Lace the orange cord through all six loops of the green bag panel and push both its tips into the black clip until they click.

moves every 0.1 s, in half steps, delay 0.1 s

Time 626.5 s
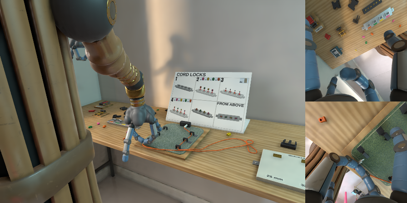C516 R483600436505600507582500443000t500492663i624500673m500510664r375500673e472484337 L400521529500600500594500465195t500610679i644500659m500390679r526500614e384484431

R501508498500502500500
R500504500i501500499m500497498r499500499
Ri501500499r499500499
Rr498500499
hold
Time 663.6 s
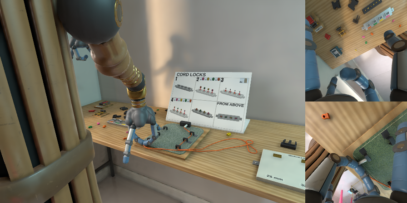C516 R482602436502600505587500451000t500493663i637500665m499509664r368500668e474485339 L400521529500600500594500465195t500610679i644500659m500390679r526500614e384484431

R500494500
R500494500
R501494498
R501494498
hold
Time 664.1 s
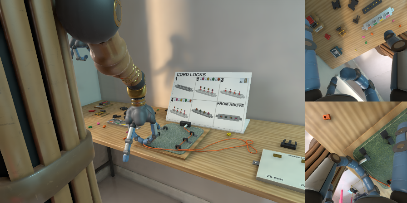C516 R482600436502600505587500451000t500493663i637500665m499509664r368500668e474484339 L400521529500600500594500465195t500610679i644500659m500390679r526500614e384484431

hold
hold
hold
R501498498
hold
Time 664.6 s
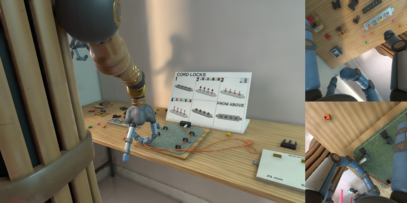C516 R482600436502600505587500451000t500493663i637500665m499509664r368500668e474484339 L400521529500600500594500465195t500610679i644500659m500390679r526500614e384484431

hold
R501500498
R501502498
R501502498
R501502498
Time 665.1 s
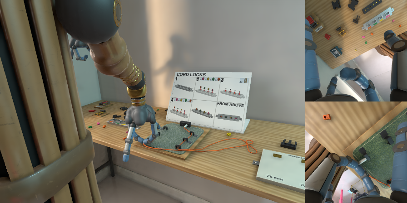C516 R482600436502600505587500451000t500493663i637500665m499509664r368500668e474484339 L400521529500600500594500465195t500610679i644500659m500390679r526500614e384484431

R501504498500502500500
R501504498
R501504498
R501504498
hold
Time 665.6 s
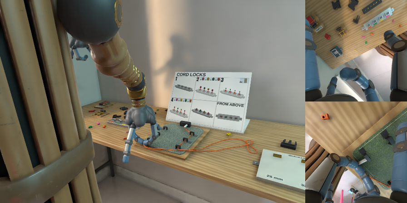C516 R483601436502600505587500451000t500493663i637500665m499509664r368500668e474485340 L400521529500600500594500465195t500610679i644500659m500390679r526500614e384484431

R499502497500502500500
hold
hold
hold
R501500498500498500500
R500500496
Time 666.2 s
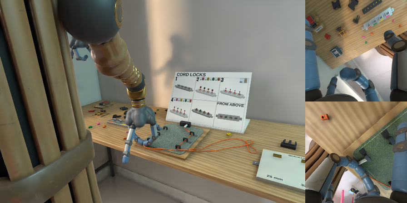C516 R482602436502600504587500450000t500493663i637500665m499509664r368500668e474485340 L400521529500600500594500465195t500610679i644500659m500390679r526500614e384484431

R499500497500496500500
R499500497500494500500
R499500497500494500500
R499500497500494500500
R498500499500494500500
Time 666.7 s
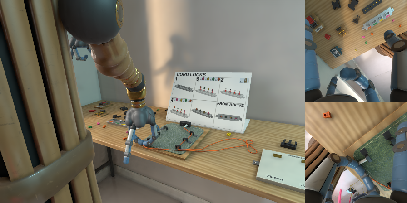C516 R482602436502600504589500454000t500493663i637500665m499509664r368500668e474485340 L400521529500600500594500465195t500610679i644500659m500390679r526500614e384484431

hold
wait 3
R503498499
R504498501
R503500503
R503500503
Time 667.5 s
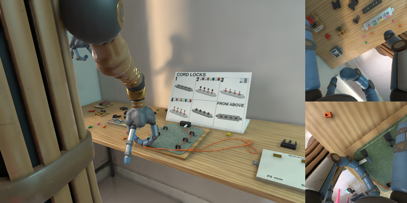C516 R482602436502600504590500456000t500493663i637500665m499509664r368500668e475485340 L400521529500600500594500465195t500610679i644500659m500390679r526500614e384484431

R503498503
R505498504
R505500504
R503500503
R503498503500502500500
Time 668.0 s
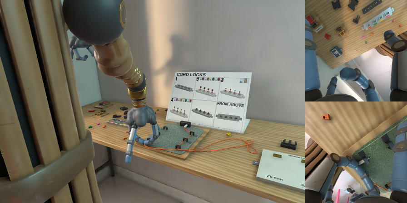C516 R483602438502600504590500456000t500493663i637500665m499509664r368500668e475485342 L400521529500600500594500465195t500610679i644500659m500390679r526500614e384484431

R505498504500504500500
R506500502502506501500
R504500501502506501500
R504498501500506500500
R505498504501506498500
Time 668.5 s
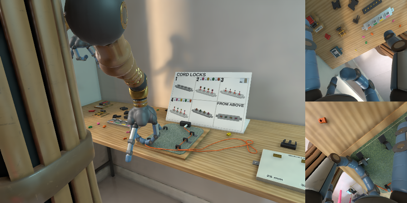C516 R484602439502600505588500452000t500493663i637500665m499509664r368500668e476485343 L400521529500600500594500465195t500610679i644500659m500390679r526500614e384484431

R505500504500506500500
R504500501500506500500
R504498501500506500500
R504498501500504500500
R503500503502504501500
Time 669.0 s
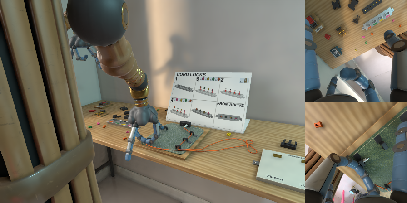C516 R485602440503600504585500447000t500493663i637500665m499509664r368500668e476486344 L400521529500600500594500465195t500610679i644500659m500390679r526500614e384484431

R503500503502504501500
R504498501500504500500
hold
hold
hold
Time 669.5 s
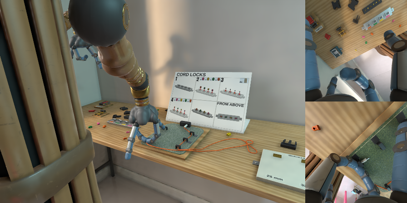C516 R486602441503600504583500444000t500493663i637500665m499509664r368500668e476486345 L400521529500600500594500465195t500610679i644500659m500390679r526500614e384484431

R502500501
hold
R501500498
hold
R501498498
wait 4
Rt500500498i501500499m501497497r498500499
Rt500495499i505500496m501503498r492500494
Rt500490500i508500493m501508499r487500490
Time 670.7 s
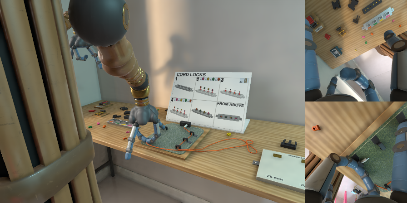C516 R486602441503600504583500445000t500492663i637500665m499508664r367500668e476486345 L400521529500600500594500465195t500610679i644500659m500390679r526500614e384484431

Rt500490501i509500492m501510500r488500491
Rt500493501i503500498m501510501
Rt500497500i503500497m501507501
Ri503500497m501503500
Ri504500496m500499500
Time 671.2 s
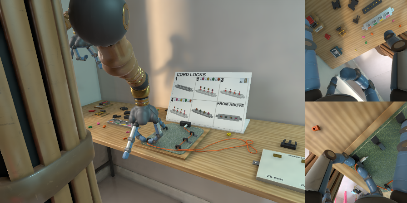C516 R486602441503600505583500444019t500481663i643500660m500520663r355500659e476486345 L400521529500600500594500465195t500610679i644500659m500390679r526500614e384484431

Rr498500498
Ri501500499
hold
hold
R501496498
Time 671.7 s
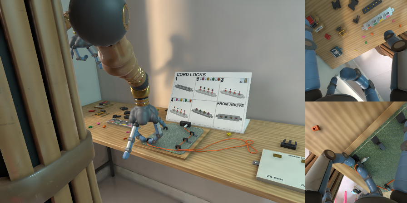C516 R486602441503600504583500445018t500481663i646500657m500519663r356500659e476486345 L400521529500600500594500465195t500610679i644500659m500390679r526500614e384484431

R501492498
R500488496
R500486496501498498500
R501486498
R502490501500498500500
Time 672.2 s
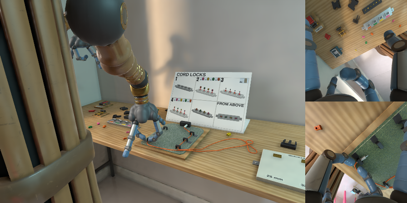C516 R486600441503600505584500445018t500481663i646500657m500519663r356500659e475486344 L400521529500600500594500465195t500610679i644500659m500390679r526500614e384484431

R504494506500496500500
R509496510500494500500
R509498510500492500500
R509498510500492500500
R509498510500494500500
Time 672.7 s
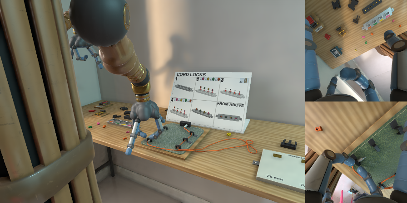C516 R487598444503600505586500450018t500481663i646500657m500519663r356500659e477486345 L400521529500600500594500465195t500610679i644500659m500390679r526500614e384484431

R509498510500494500500
R509500510500494500500
R509502510502494501500
R508500507502496501500
R505498504500496500500
